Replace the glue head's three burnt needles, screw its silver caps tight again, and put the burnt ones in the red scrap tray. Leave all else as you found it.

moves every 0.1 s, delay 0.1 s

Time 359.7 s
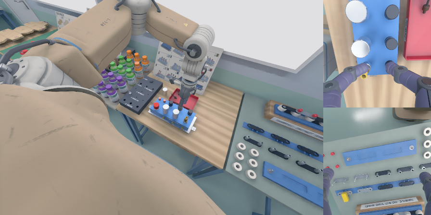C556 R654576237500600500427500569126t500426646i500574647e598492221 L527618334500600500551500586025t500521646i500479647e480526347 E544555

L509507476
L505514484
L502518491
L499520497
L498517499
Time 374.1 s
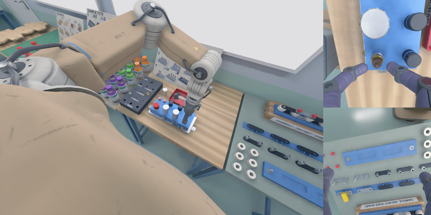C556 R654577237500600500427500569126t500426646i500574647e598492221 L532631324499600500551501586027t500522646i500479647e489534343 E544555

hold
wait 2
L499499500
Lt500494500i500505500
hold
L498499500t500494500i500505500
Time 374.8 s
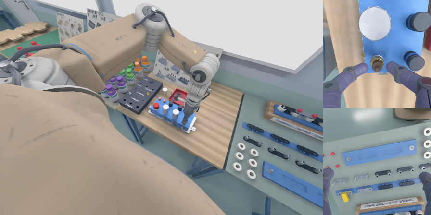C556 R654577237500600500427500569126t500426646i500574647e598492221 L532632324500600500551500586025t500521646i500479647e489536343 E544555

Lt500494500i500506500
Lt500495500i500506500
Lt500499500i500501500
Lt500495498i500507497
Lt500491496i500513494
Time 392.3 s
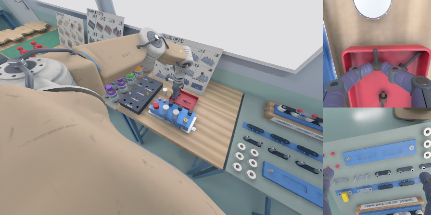C556 R654577237500600500427500569126t500426646i500574647e598492221 L523649375500600500551500586009t500513646i500487646e487550343 E544555

L504497495
L505498493
L505498492
L506498492
L505499493
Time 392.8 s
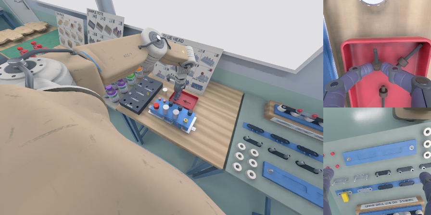C556 R654577237500600500427500569126t500426646i500574647e598492221 L525649373500600500551500586009t500513646i500487646e489550342 E544555

L503500495
L501500496
hold
L499499498
hold
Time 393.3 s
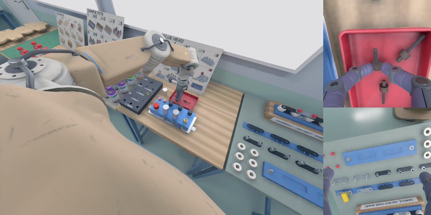C556 R654577237500600500427500569126t500426646i500574647e598492221 L528649372500600500551500586009t500513646i500487646e491551340 E544555

hold
hold
hold
L497498498
hold
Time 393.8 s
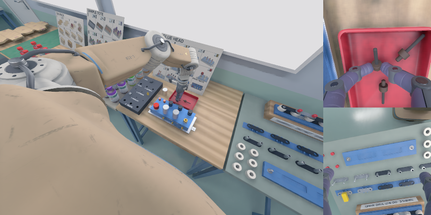C556 R654577237500600500427500569126t500426646i500574647e598492221 L528649372500600500551500586009t500513646i500487646e491551340 E544555

hold
L497499498
hold
hold
hold
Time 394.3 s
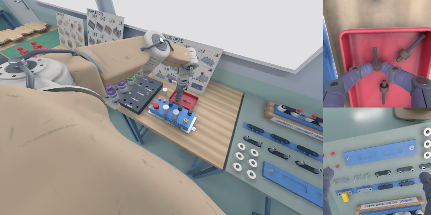C556 R654577237500600500427500569126t500426646i500574647e598492221 L528649372500600500551500586009t500513645i500487646e491551340 E544555

hold
hold
hold
hold
hold
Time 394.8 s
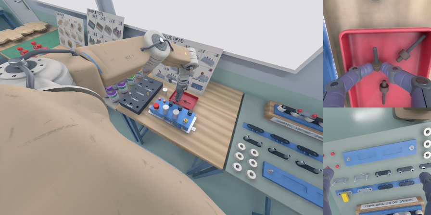C556 R654577237500600500427500569126t500426646i500574647e598492221 L528649372500600500551500586009t500513645i500487646e490551340 E544555

hold
Lt500492497i500514495
Lt500496499i500506498
L498498499t500501500i500499500
Lt500503500i500497500
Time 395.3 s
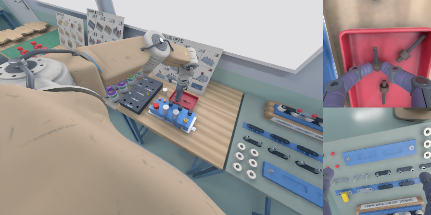C556 R654577237500600500427500569126t500426646i500574647e598492221 L528649372500600500551500586010t500513646i500487646e491551340 E544555

Lt500504500i500496500
hold
Lt500503500i500497500
hold
hold
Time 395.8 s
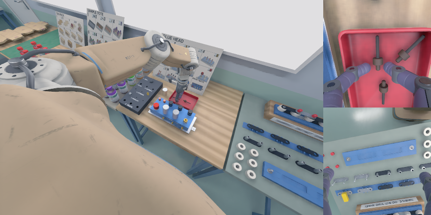C556 R654577237500600500427500569126t500426646i500574647e598492221 L528649372500600500551500586019t500518646i500482647e491551340 E544555

Lt500501500
hold
L498495499
L498493499
L498489498
L498486498
L498489498
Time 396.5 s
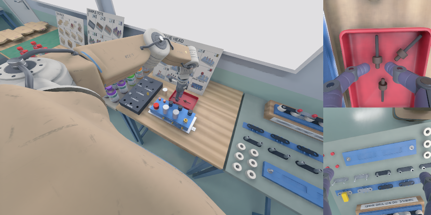C556 R654577237500600500427500569126t500426646i500574647e598492221 L528647372500600500551500586021t500520646i500482647e490549341 E544555

L498494498
hold
hold
L497491498t500503500i500496500
L497484498
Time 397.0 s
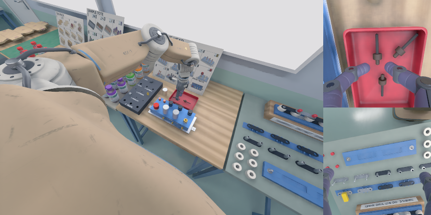C556 R654577237500600500427500569126t500426646i500574647e598492221 L528645372500600500551500586021t500520646i500482647e489547342 E544555

L497478498i500497500
L498476498
L496474498
L494473498
L489474498
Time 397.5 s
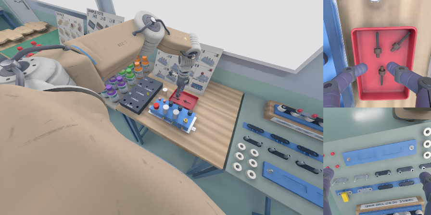C556 R654577237500600500427500569126t500426646i500574647e598492221 L527635372500600500551500586028t500522646i500478647e486540345 E544555

L483475499
L475481500
L469488502
L464494502
L462497502
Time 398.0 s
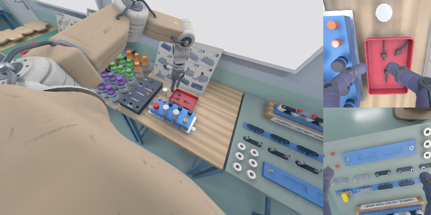C556 R654577237500600500427500569126t500426646i500574647e598492221 L518625372500600501551500586028t500522646i500478647e473531350 E544555

L460499501
L460499501
L458498502
L457497503
L458498503
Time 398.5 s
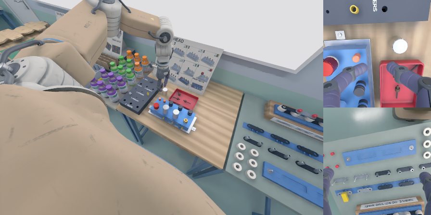C556 R654577237500600500427500569126t500426646i500574647e598492221 L499624373500600500551500586028t500522646i500478647e454530353 E544555

L459499501
L460498501
L459497501
L461498501
L461499501
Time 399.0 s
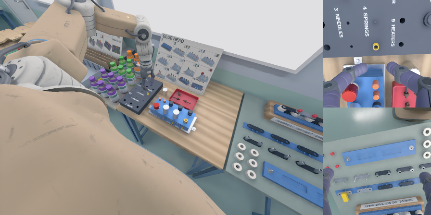C556 R654577237500600500427500569126t500426646i500574647e598492221 L478624375500600500551500586028t500522646i500478647e435530352 E544555

L461499502
L462499502
L464499502
L466501501
L469506500
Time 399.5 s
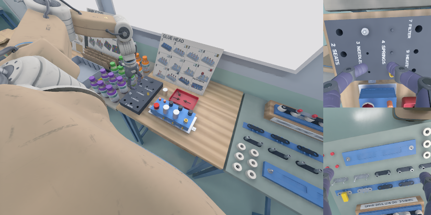C556 R654577237500600500427500569126t500426646i500574647e599492221 L457624376500600500551500586028t500522646i500478647e417533345 E544555

L473512499
L481518499
L489521500
L496522500
L500521499
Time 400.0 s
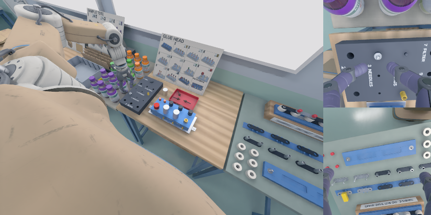C556 R654577237500600500427500569126t500426646i500574647e599492221 L447632377500600500551501586028t500522646i500478647e414536343 E544555

L500520498
Re501502500 L500517498e505510502
L500509498
hold
hold
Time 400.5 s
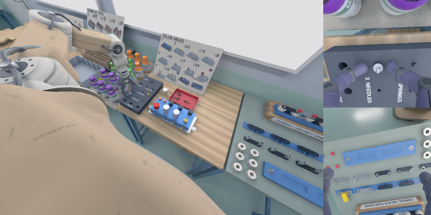C556 R654576237500600500427500569126t500426646i500574647e599492221 L447641377500600500551500586028t500522646i500478647e416540345 E544555

L500499499
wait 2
L501500499
L502500499
hold
Lt500501501i500501501
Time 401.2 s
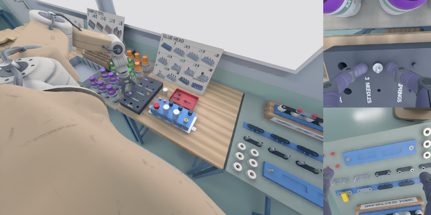C556 R654576237500600500427500569126t500426646i500574647e599492221 L447641377500600500551500586027t500522646i500478646e416540345 E544555

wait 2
Lt500495500i500506500
hold
Lt500494500i500506500
L500500499t500495500i500505500
L499500499t500495500i500505500
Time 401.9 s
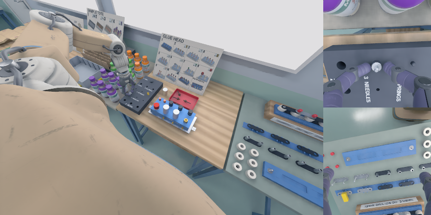C556 R654577237500600500427500569126t500426646i500574647e599492221 L447641377500600500551500586017t500517646i500483647e416540345 E544555

Lt500495500i500505500
Lt500498499i500503499
Lt500494497i500509496
Lt500490496i500515494
Lt500489495i500516493
hold
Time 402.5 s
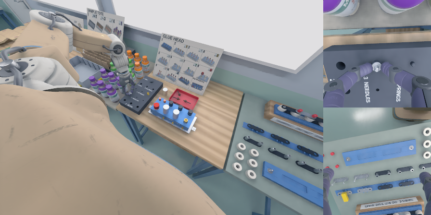C556 R654577237500600500427500569126t500426646i500574647e599492221 L447641377500600500551500586011t500513646i500486646e416540345 E544555

Lt500490496
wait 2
L499498498
L499496498
L499494499t500491497i500513495
L500492499t500495498i500508497
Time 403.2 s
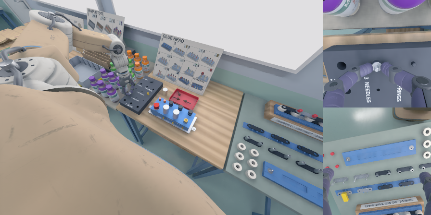C556 R654576237500600500427500569126t500426646i500574647e599492221 L447641377500600500551500586010t500513646i500486646e416540345 E544555

L500491499t500496498i500506498
L500491498
L500489498
L500487499
L499486499
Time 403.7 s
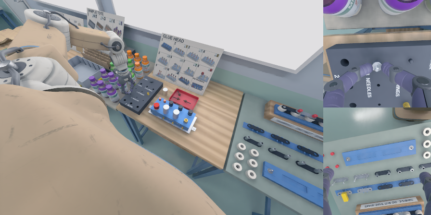C556 R654576237500600500427500569126t500426646i500574647e599492221 L447637377500600500551500586011t500514646i500486646e415539344 E544555

L500486499
L500486498
L500484498
L500482499
L500480499
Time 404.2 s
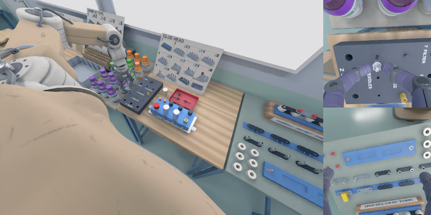C556 R654576237500600500427500569126t500426646i500574647e599492221 L447631377500600500551500586011t500514646i500486646e413537343 E544555

L501479498
L502477497
L503475496
L505474495t500495498i500508497
L509475492e504490501
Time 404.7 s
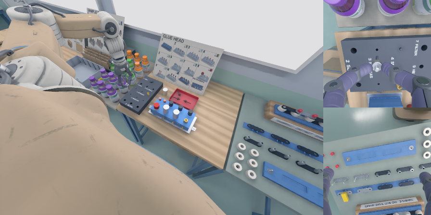C556 R654576237500600500427500569126t500426646i500574647e599492221 L448620376500600500551500586011t500514646i500486646e411535342 E544555

L515478489t500493498i500509497e507485503
L521483485t500495498i500507497e510485505
L524490483t500495499i500507498e513488507
L527495481
L529496481
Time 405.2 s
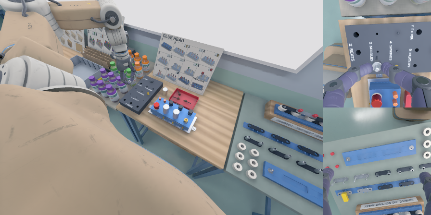C556 R654576237500600500427500569126t500426646i500574647e599492221 L456611371500600500551500586011t500514646i500486646e414530343 E544555

L530497479
L532497478
L532498477t500495498i500508497
L532499477
L532500477i500507497e530491508
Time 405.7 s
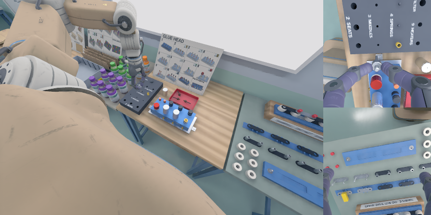C556 R654577237500600500427500569126t500426646i500574647e599492221 L472611362499600500551500586011t500514646i500486647e424526348 E544555

L534499476e533490508
L535498476i500508497e535491507
L535498476i500507497
L533499477i500508497
L534499477i500507498
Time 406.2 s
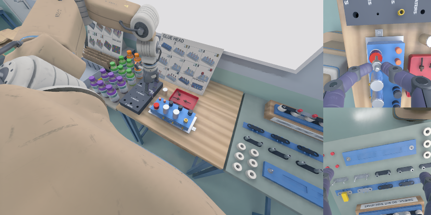C556 R654576237500600500427500569126t500426646i500574647e598492221 L489611351499600500551500586011t500514646i500486646e440522351 E544555

L533499477
L533499477
L532499477t500496498
L530499479
L530499479e535497493
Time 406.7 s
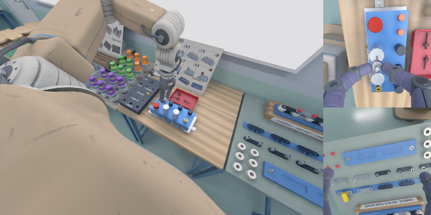C556 R654576237500600500427500569126t500426646i500574647e598492221 L506611340499600500551500586011t500513646i500486647e459521352 E544555

L529499480
L528499481
L528499482
L526499483
L523500483
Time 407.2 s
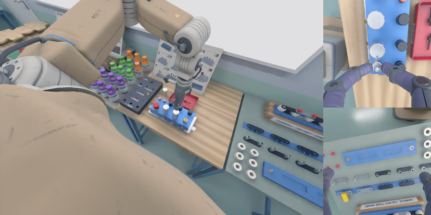C556 R654577237500600500427500569126t500426646i500574647e598492221 L521612330499600500551500586011t500514646i500486647e476520347 E544555

L519505486
L515511489
L508517493
L502518497
L499512499
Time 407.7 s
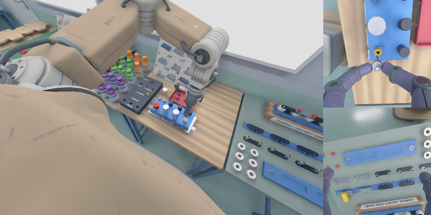C556 R654577237500600500427500569126t500426646i500574647e598492221 L531616324499600500551500586011t500514646i500486647e487524343 E544555

hold
hold
hold
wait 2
L499499501
hold
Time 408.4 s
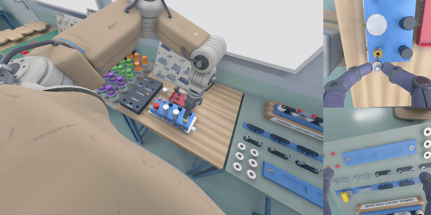C556 R654577237500600500427500569126t500426646i500574647e598492221 L531620324500600500551500586011t500514646i500486647e487526343 E544555

hold
hold
L499505500
L499511500
L499509500
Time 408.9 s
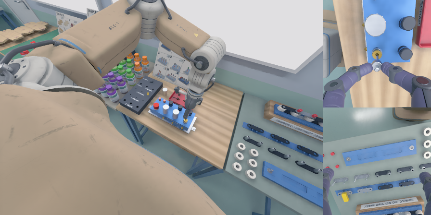C556 R654577237500600500427500569126t500426646i500574647e598492221 L531621325500600500551500586011t500514646i500486647e487527343 E544555

hold
hold
L498499499
hold
L499500499
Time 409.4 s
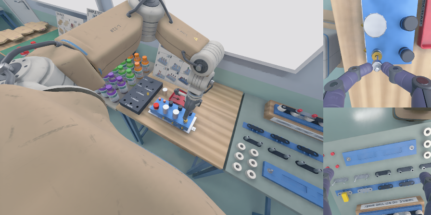C556 R654577237500600500427500569126t500426646i500574647e598492221 L531623325500600500551500586011t500514646i500486647e488529343 E544555

L500500498
L500500498
L500500499
hold
hold
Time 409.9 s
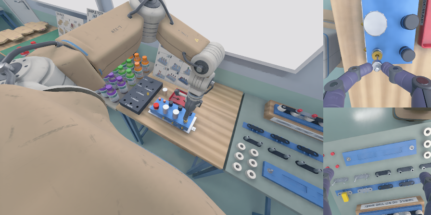C556 R654577237500600500427500569126t500426646i500574647e598492221 L532624324500600500551500586011t500514646i500486647e488529343 E544555

hold
L498500499
L498501499
L498502500
L499502500
L499503499
L499503499
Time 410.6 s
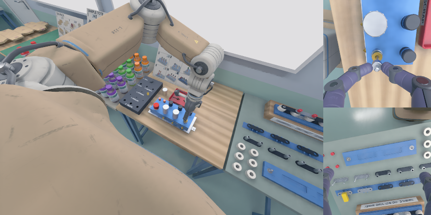C556 R654577237500600500427500569126t500426646i500574647e598492221 L532625324500600500551500586011t500514646i500486647e489530343 E544555

hold
hold
hold
L498501499
L498503499
L498505500
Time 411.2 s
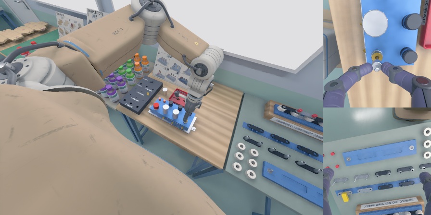C556 R654577237500600500427500569126t500426646i500574647e598492221 L532626324500600500551500586011t500514646i500486647e489531343 E544555

L498506501
L498506500
L499507499
L499507499e504502498
L499506499e503502499
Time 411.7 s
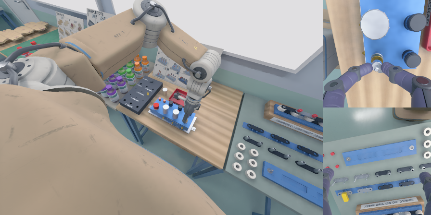C556 R654577237500600500427500569126t500426646i500574647e598492221 L532630324500600500551500586011t500514646i500486647e489533343 E544555

L499504500
L499504500
L499501500
hold
Lt500495498i500509496
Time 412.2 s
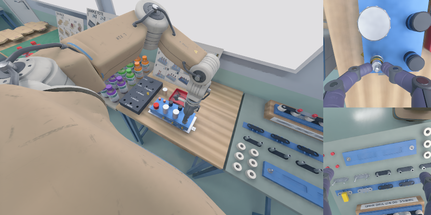C556 R654576237500600500427500569126t500426646i500574647e598492221 L532632324500600500551500586010t500513646i500486646e490534342 E544555

Lt500494498i500511496
Lt500495499i500509497
Lt500498499i500503499
Lt500501500i500498500
Lt500503500i500496500
L498499499t500505500i500495500
Lt500507500i500494500
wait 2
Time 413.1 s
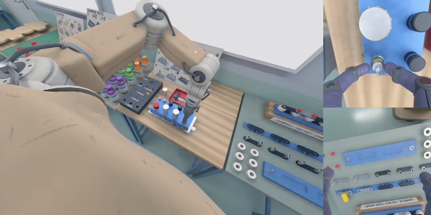C556 R654576237500600500427500569126t500426646i500574647e598492221 L532632324500600500551500586022t500519646i500481646e490534342 E544555

hold
hold
L499498500
L499496500
L499493500
L498489499
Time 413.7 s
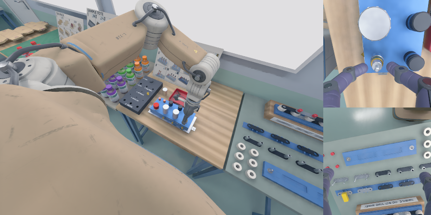C556 R654576237500600500427500569126t500426646i500574647e598492221 L532632324500600500551500586027t500522646i500478646e490534342 E544555

L498487500
L498491500
hold
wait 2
L499491499
L499484499
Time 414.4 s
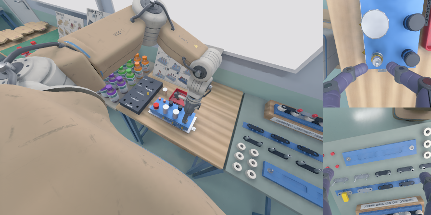C556 R654576237500600500427500569126t500426646i500574647e598492221 L532628324500600500551500586027t500522646i500478646e489531343 E544555

L498479500
L496479502
L491480507
L486484512
L480491517
